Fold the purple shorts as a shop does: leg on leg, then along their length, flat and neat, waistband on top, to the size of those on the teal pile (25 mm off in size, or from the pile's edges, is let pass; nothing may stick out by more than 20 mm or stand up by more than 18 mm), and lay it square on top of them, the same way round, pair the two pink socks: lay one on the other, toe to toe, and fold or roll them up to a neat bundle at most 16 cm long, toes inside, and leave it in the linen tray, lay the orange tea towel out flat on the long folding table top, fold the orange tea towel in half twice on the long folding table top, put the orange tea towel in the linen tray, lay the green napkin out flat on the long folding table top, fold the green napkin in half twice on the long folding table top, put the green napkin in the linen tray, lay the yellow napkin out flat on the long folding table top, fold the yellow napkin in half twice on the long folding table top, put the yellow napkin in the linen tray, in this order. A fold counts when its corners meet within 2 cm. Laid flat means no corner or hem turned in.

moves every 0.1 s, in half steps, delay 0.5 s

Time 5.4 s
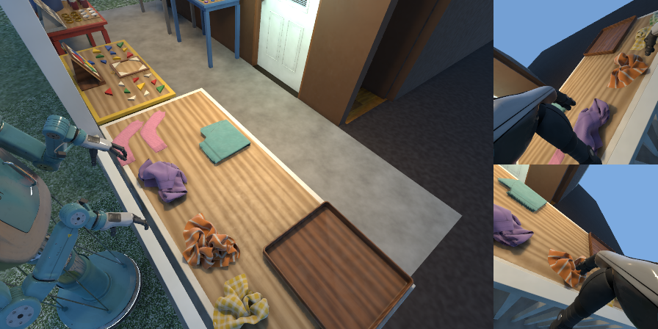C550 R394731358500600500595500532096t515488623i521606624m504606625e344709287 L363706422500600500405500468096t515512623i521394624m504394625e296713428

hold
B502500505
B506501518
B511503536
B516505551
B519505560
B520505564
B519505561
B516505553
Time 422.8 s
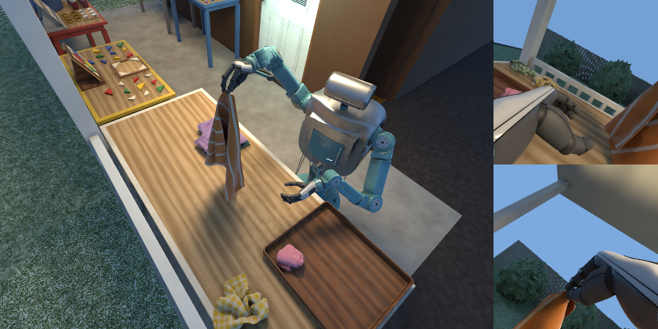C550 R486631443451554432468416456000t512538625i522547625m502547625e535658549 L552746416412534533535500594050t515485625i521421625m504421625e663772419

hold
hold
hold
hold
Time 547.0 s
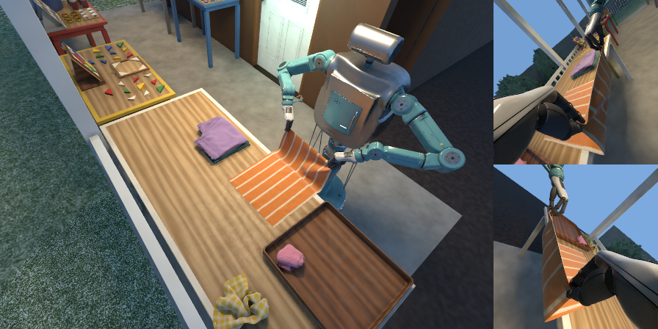C550 R565749525500598483494483402000t514540624i521547625m505543622e566720626 L618749456483598504597517481000t511455623i521449626m505444624e716698423

R449460451496530502500 L445458456498464506500
R457470460496524502500 L455470463499470504500
R469480474496518502500 L468482476500480503500
R484490488 L484492488499490502500
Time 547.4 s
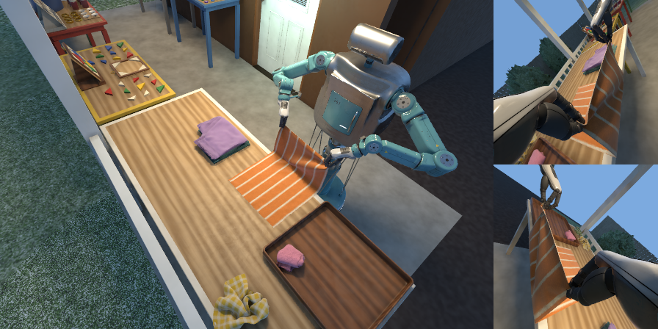C550 R554736516497599484479484404000t514540624i521547625m505543622e559722612 L608736448484599501599516498000t511455623i521449626m505444624e705702421

hold
hold
R500500500
hold
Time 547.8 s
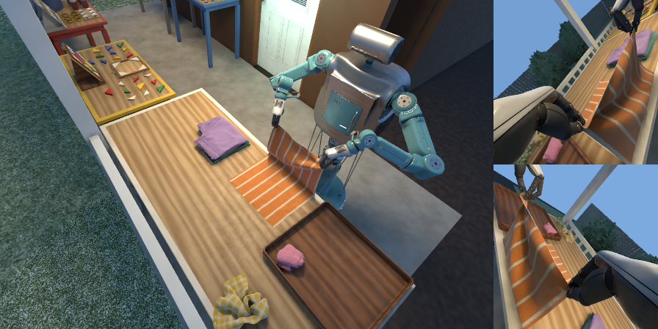C550 R544729508493598483461481410000t514541624i521547625m505543622e555723600 L597728439481598497596519520000t511455623i521449626m505444624e695705420

hold
hold
hold
R500498500 L500498500
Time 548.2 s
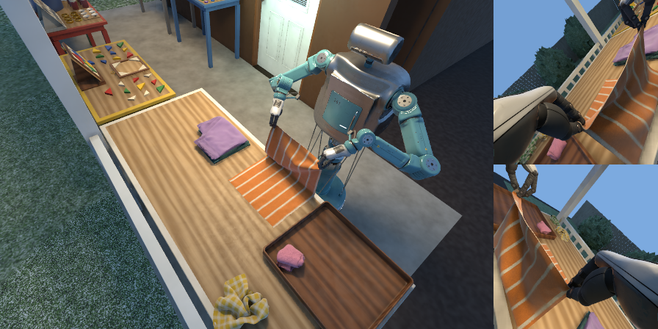C550 R543728507492598482459480411000t514541624i521547625m505543622e555723599 L596728438481598496595520523000t511455623i521449626m505444624e694705420

Re496508492 Le498498493
Re493514490 Le496502492
Re488514489 Le493510492
Re487512488 Le492514494
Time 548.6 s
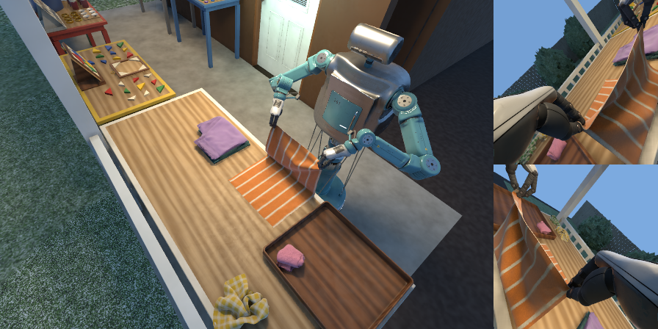C550 R543728506492598482459480411000t514541624i521547625m505543622e555723599 L596728438481598496595520523000t511455623i521449626m505444624e694705420

Re485516486 Le490516493
R500498500e485518484 Le489518492
R500498500e482520481 L500498500e487520490
Re478520479 Le486522489
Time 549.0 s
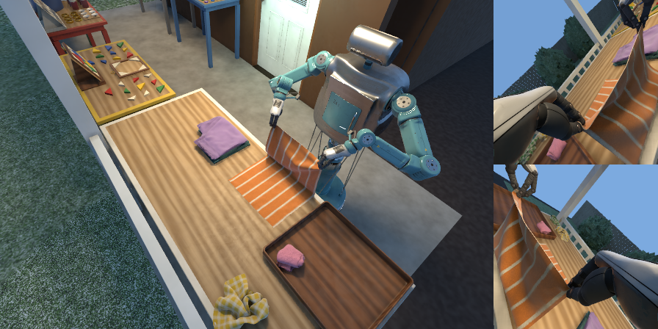C550 R543728506492598482459480411000t514541624i521547625m505543622e554725598 L596728438481598495595520523000t511455623i521449626m505444624e693706419

Re477522478 Le482524487
Re475522476 Le480526487
Re475522474 Le480528487
Re473520472 Le478526486
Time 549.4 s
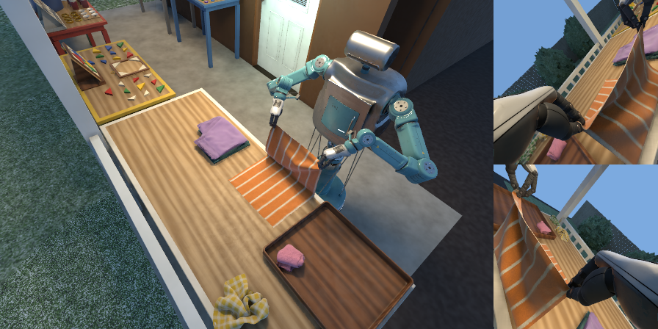C550 R543728506492598482459480411000t514541624i521547625m505543622e551729595 L596727438481598495595520523000t511455623i521449626m505444624e691710417

Re473520470 Le475526486
Re473520470 Le475526486
Re474518468 Le475526486
Re474516468 Le472524487
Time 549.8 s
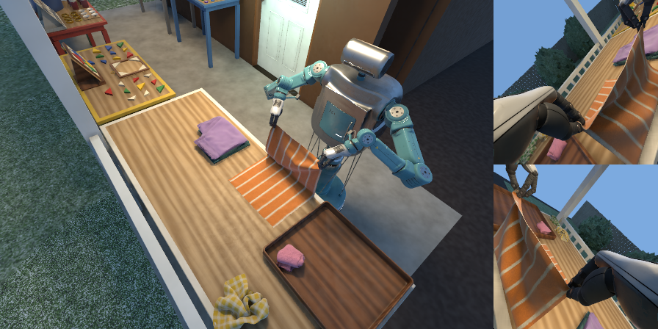C550 R543728506492598482459480411000t514541624i521547625m505543622e546734590 L596727438481598495595520523000t511455623i521449626m505444624e687715415

Re474516468 Le472524487
R500500500e474514468 Le472524487
Re474512468 L500500500e470524487
Re475512466 Le470522487
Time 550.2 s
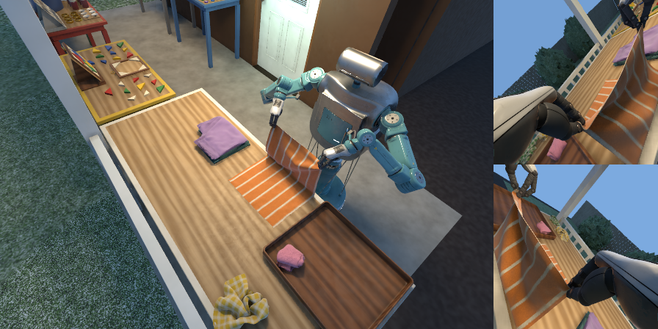C550 R543728507492598482459480411000t514541624i521547625m505543622e540738584 L596727438480598496595520523000t511455623i521449626m505444624e682721412

Re475510466 Le470520487
Re478510469 L500500500e471518488
R500502500e480508473 Le473516490
Re484506478 Le478514493
